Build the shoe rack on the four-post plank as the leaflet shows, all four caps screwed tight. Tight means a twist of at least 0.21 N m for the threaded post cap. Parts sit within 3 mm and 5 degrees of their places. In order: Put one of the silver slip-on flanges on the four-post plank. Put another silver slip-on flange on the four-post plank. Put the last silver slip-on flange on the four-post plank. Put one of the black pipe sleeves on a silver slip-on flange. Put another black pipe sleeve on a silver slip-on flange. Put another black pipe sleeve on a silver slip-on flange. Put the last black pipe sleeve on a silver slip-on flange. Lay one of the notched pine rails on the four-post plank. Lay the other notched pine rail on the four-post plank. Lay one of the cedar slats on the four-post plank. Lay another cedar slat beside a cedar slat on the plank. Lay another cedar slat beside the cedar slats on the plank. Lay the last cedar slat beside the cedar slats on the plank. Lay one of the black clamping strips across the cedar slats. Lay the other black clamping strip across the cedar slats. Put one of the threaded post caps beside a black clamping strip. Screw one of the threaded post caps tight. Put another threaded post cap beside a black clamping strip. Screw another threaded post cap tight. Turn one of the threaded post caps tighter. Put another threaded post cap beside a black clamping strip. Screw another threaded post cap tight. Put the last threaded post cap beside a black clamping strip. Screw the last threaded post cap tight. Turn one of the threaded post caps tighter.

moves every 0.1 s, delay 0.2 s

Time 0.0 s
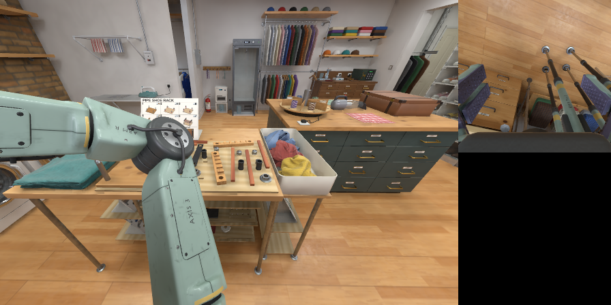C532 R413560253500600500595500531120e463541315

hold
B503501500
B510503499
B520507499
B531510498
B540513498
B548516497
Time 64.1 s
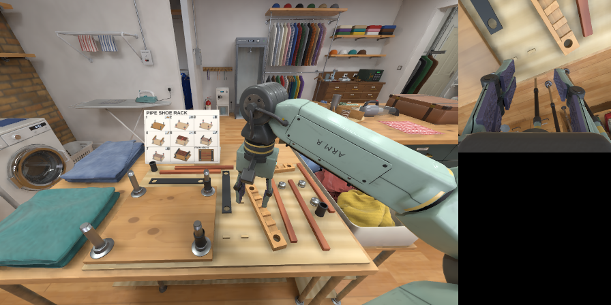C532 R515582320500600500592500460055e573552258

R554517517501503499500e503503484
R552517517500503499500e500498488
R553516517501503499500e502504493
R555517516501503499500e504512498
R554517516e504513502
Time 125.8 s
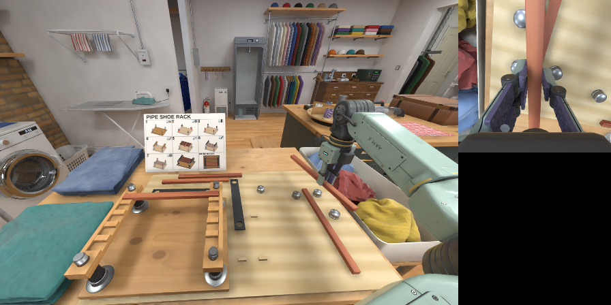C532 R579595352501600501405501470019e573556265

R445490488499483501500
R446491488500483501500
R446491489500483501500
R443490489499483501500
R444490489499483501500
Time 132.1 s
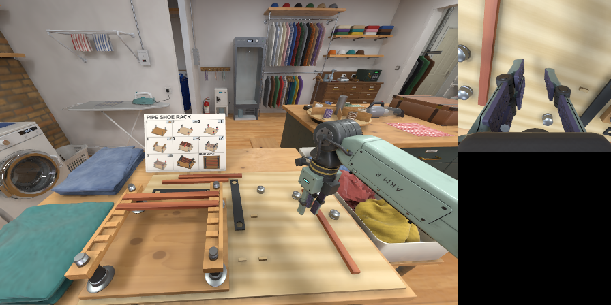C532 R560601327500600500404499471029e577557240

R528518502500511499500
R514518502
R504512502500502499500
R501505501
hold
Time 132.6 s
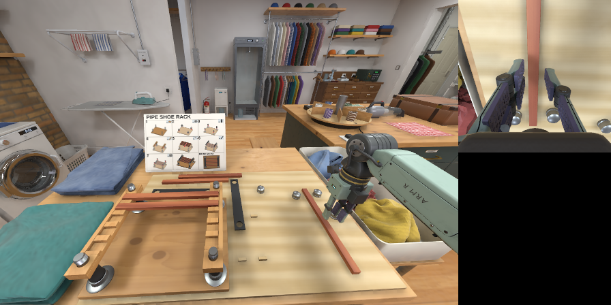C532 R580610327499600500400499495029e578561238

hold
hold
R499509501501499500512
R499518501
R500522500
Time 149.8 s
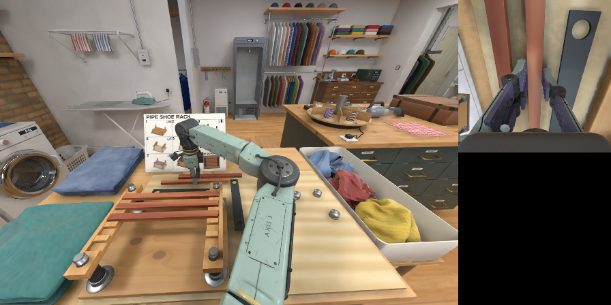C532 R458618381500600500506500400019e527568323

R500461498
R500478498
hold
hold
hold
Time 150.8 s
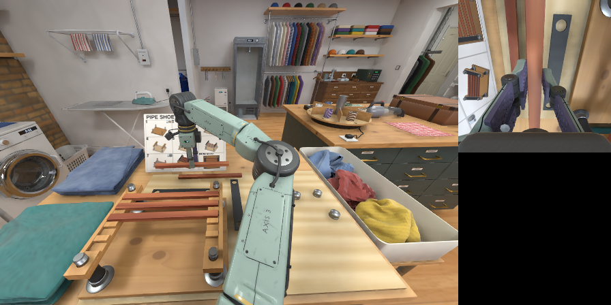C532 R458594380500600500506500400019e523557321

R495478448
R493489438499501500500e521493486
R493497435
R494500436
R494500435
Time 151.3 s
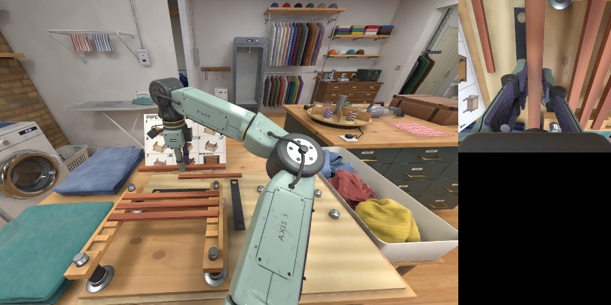C532 R455583355500600502505502400019e530549315

R495500437
R496501439
R496505441
R497513452499501500500
R497520466
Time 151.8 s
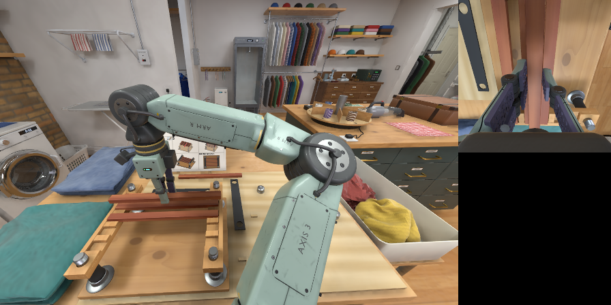C532 R452583320500600501505501400019e538545308

R498522481
R499518493
R500510499
hold
hold
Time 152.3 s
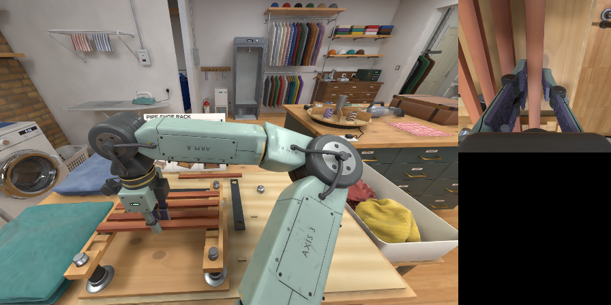C532 R451592308500600500504500400019e540546307

hold
R499500500
hold
R499502500
R499503500
R500504500
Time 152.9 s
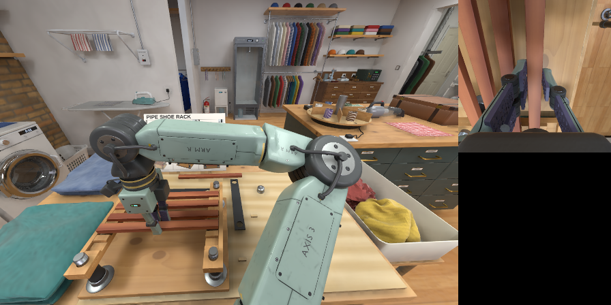C532 R451593308500600500504500400019e540546307

R500504501
R500504501
R500504500
R500503500
hold
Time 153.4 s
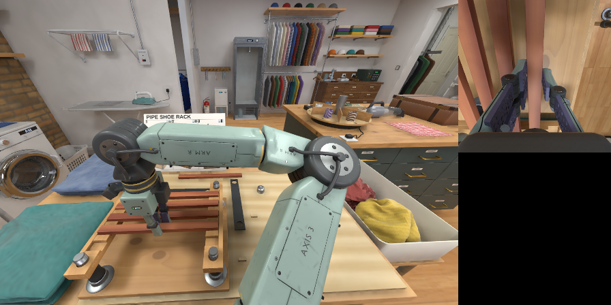C532 R451595308500600500504500400019e540547307

hold
R501500500500500500515
R501500500500500500509
R500500500
hold
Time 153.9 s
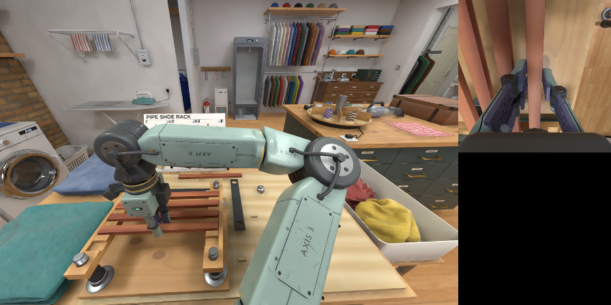C532 R451596308500600500504500400023e540547307

R500494500
R501484501
R503475509
R506470523
R510475538
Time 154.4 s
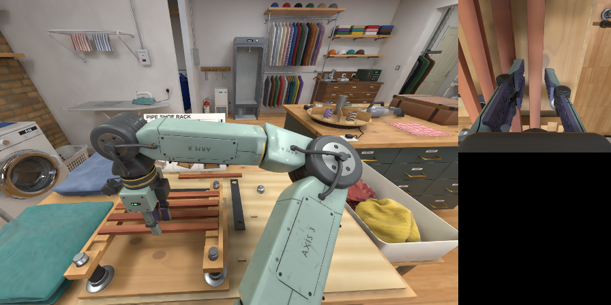C532 R451591309500600500504500400029e540546307

R513490549
R514504554
R515511556
R515514557
R515516556
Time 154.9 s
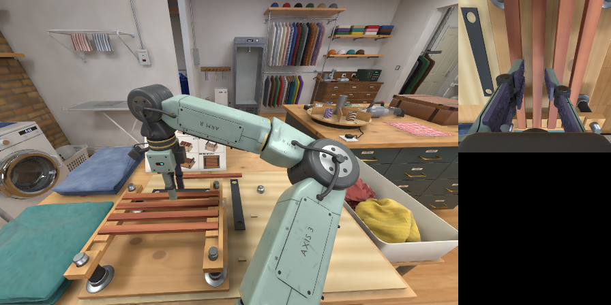C532 R457584332499600499504499400029e541548308

R515517555
R514517553
R514516553
R514515555
R513517554
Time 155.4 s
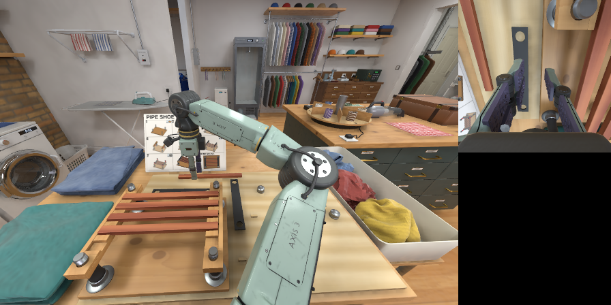C532 R466592362500600499504499400029e538556313

R513521552
R512526546
R508529533
R504528520
R501521509
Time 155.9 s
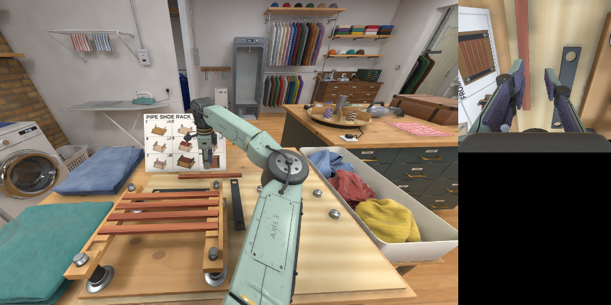C532 R473603388499600499504499400029e529563321

R500513503
hold
R500501500
hold
hold
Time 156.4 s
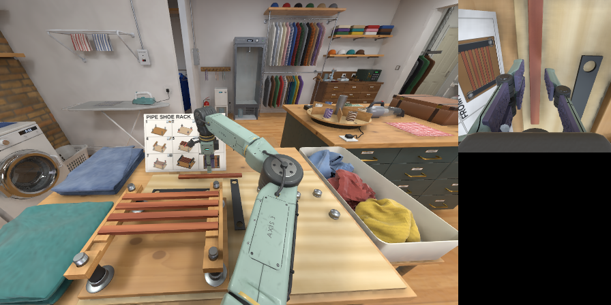C532 R473611392500600500504500400029e528567322

R499509499500500500512
R500518499
R500522500
R500520500
R500515499
R501510499
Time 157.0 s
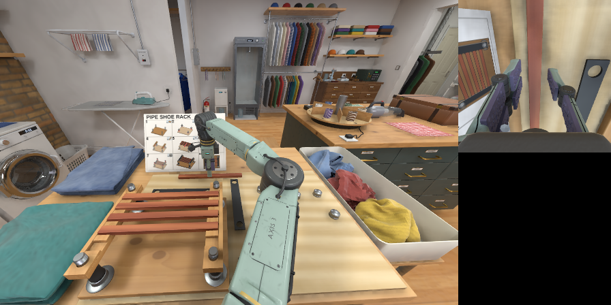C532 R473617392500600500504500400040e529570322

hold
R500501500
hold
hold
R500500500500500500460
hold
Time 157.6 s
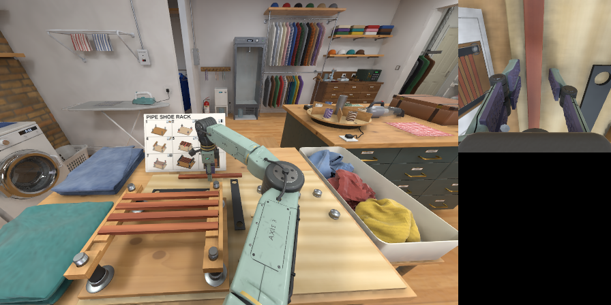C532 R473622392500600500504500400041e530573322

hold
hold
hold
hold
hold
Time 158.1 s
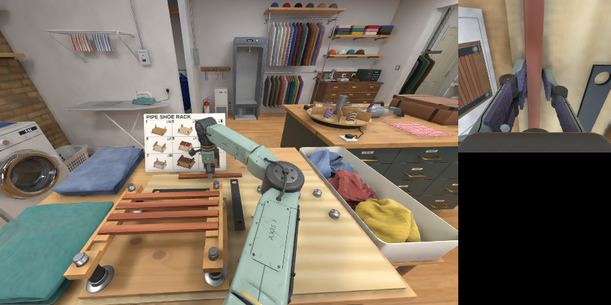C532 R473622392500600500504500400020e530573322

hold
R500498500
R501489500
R501476500
R501461500
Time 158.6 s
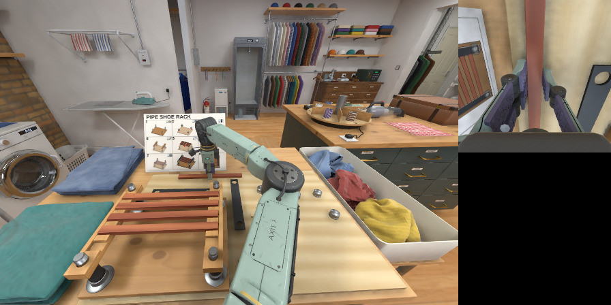C532 R473622392500600500504500400019e530572322

R500452499
R500457499
R499468500
R499485500
hold
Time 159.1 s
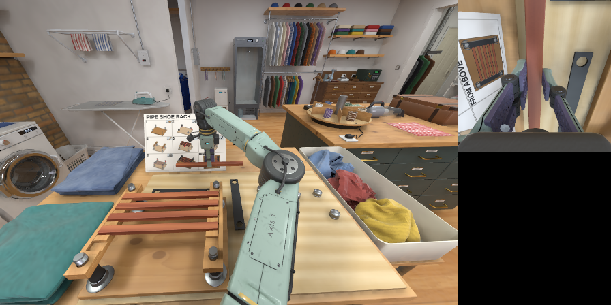C532 R474602392500600500504500400019e527563322

hold
hold
R500489498
R499478494
R494470479
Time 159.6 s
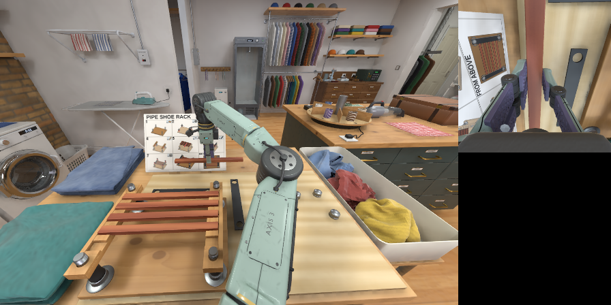C532 R474598391500600500504500400019e526561322

R491470464
R489478453
R487489446
R486496442
R486499441
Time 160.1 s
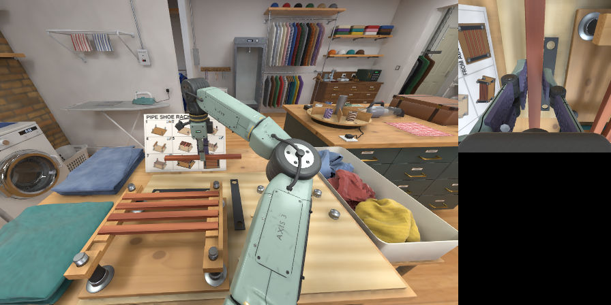C532 R469584375500600502504502400019e531553317

R486500441
R486500441
R486500440
R486499439
R485497440
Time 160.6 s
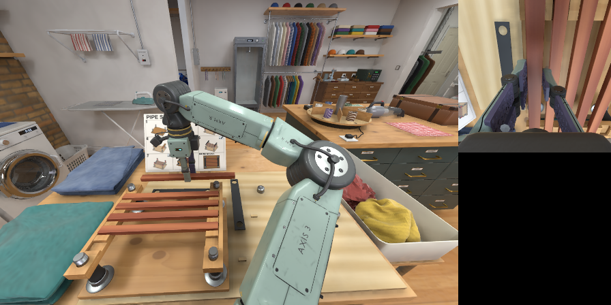C532 R462584343500600502504502400019e541550309

R484497441
R485501443
R487506444
R489514455e496499503
R491521467e493513514
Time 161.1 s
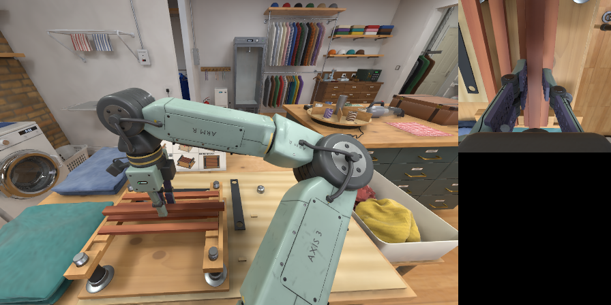C532 R454583311500600502504502400019e542544304

R494521483e495516515
R497516494
R499508498
R500503500
hold
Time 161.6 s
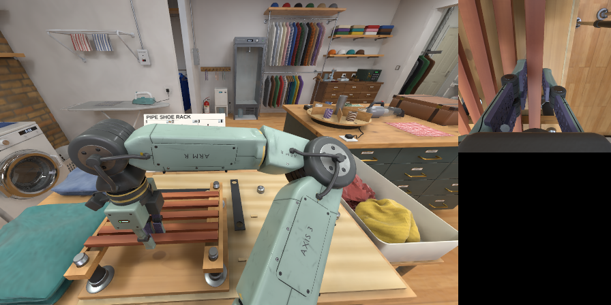C532 R451593299500600500504500400019e539547308

hold
R500500499
R501502499
R500503499
R500504499
R500504499
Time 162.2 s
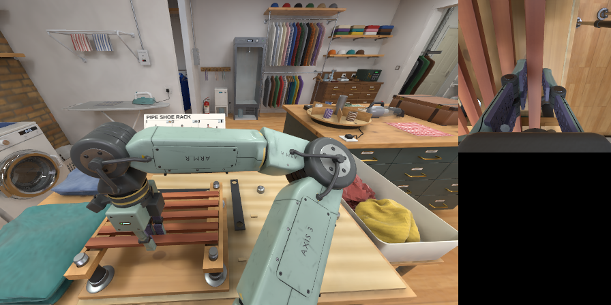C532 R451594299500600500504500400019e539548308

R500504499
R500504499
R500504500
hold
hold
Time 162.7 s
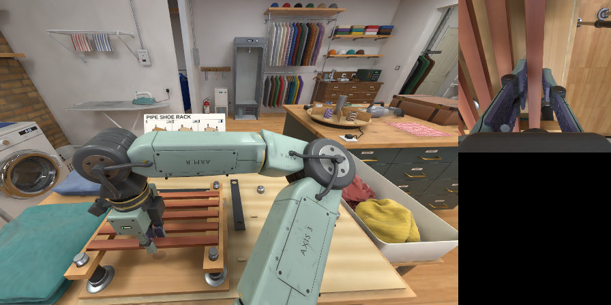C532 R451596298500600500504500400019e540549309

hold
R500500500500500500515
R499500500500500500509
hold
R500500500
R501495500
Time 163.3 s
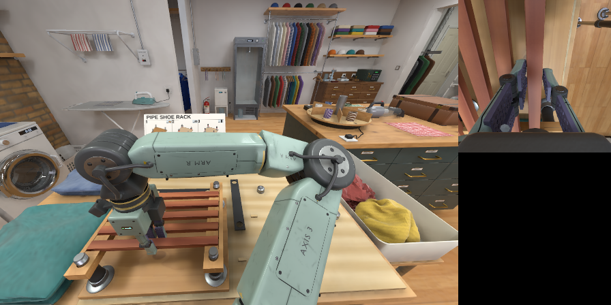C532 R451596298500600500504500400026e540549309

R501486501
R500480512
R498480529
R496486545
R495496552
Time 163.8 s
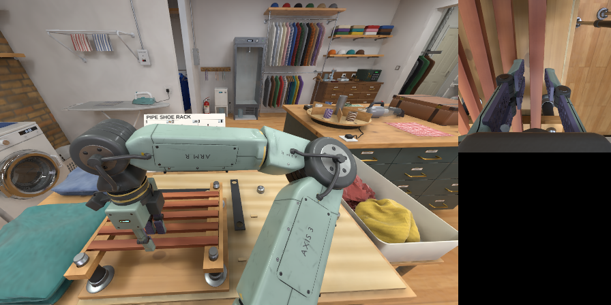C532 R451591300500600500504500400029e539548308

R495501555500501500500
R495502555501501500500
R495502555
R495503558
R496507559501501500500
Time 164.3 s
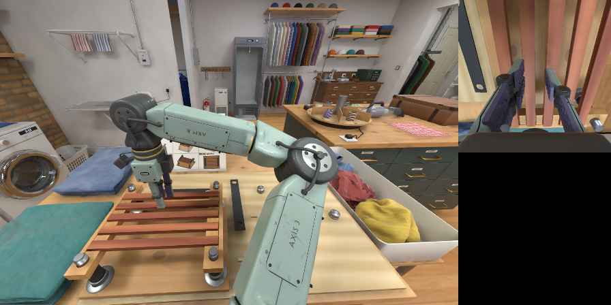C532 R448588328500600499503499400029e534551313

R497511557
R497518551
R498529542
R499537531
R499538517
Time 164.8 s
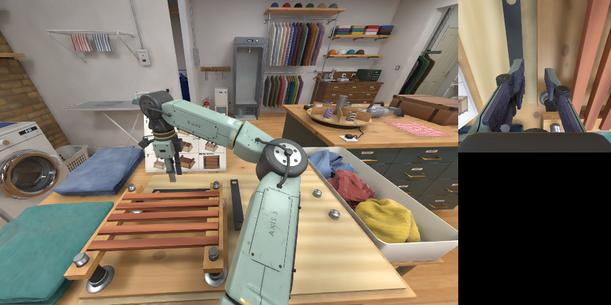C532 R446592358500600499502499400029e525555320

R500532507
R499523502
R499513500
hold
hold
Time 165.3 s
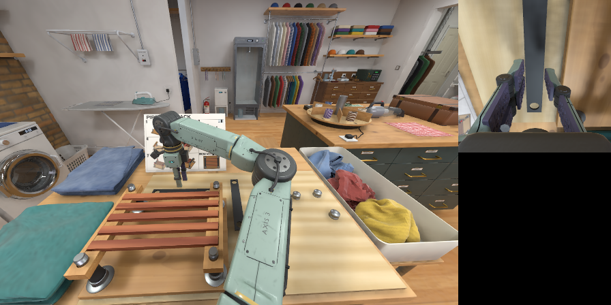C532 R446610367500600500502500400029e524564324

hold
R500500500500500500526
hold
hold
hold
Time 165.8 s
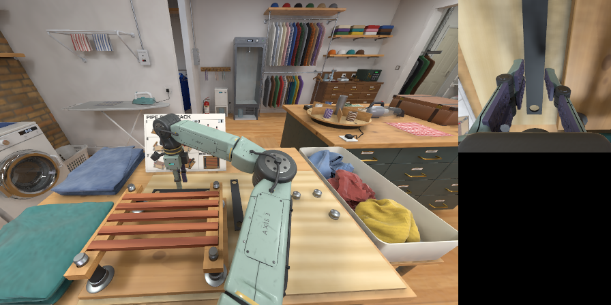C532 R446611367500600500502500400030e524565324

hold
hold
hold
hold
R499505500
R498513501
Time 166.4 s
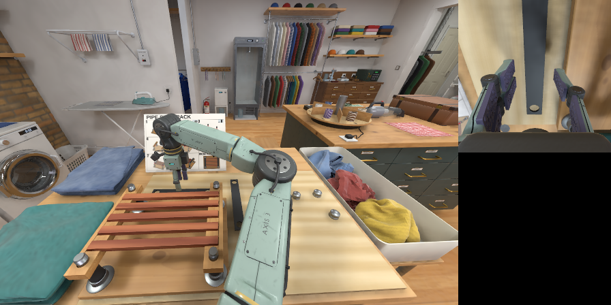C532 R446611367500600500502500400055e524565324

R498520501
R498522501
R499518501
R499513500
R500507499
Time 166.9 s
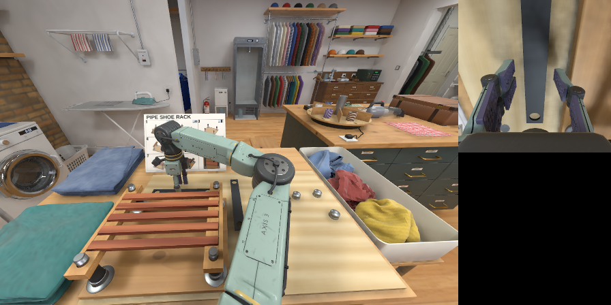C532 R445618367500600500502500400055e524568324

hold
hold
hold
R500500500500500500460
R500500500500500500460
R500500500500500500460
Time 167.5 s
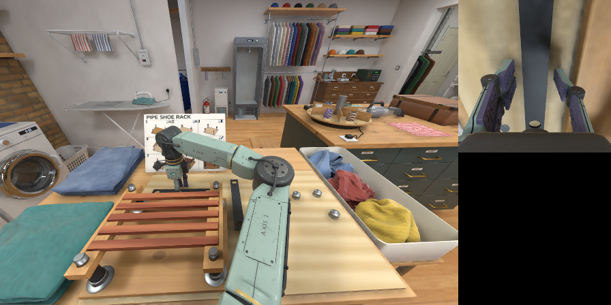C532 R445622367500600500502500400055e524570325

R500500500500500500460
R500500500500500500462
hold
hold
hold
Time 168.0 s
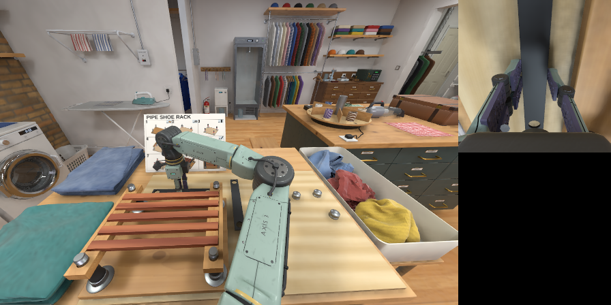C532 R445622367500600500502500400036e524570325

R500494501
R500484500
R500468500
R501452500
R500450500
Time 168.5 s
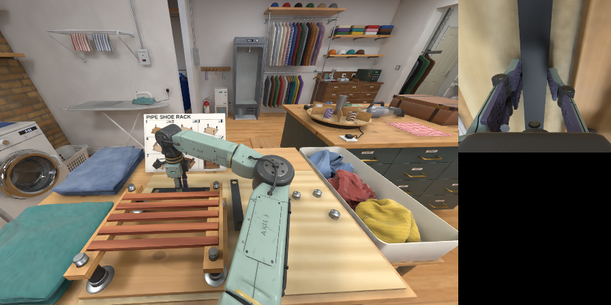C532 R445619367500600500502500400036e524568324

R499460498500501499500
R499477498
R499489499
hold
hold
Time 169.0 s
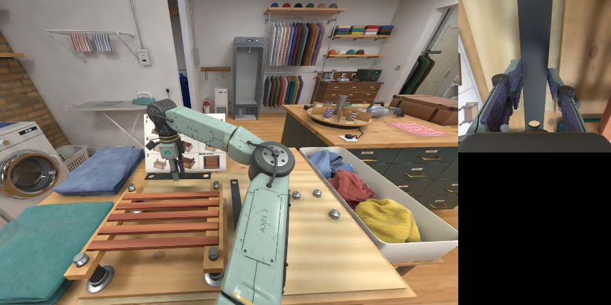C532 R445598367501600500501500400036e521558323

R499490499500501500500
R497479495500505500500
R490471484500514500500
R482470473500524500500
R477477465500530500500
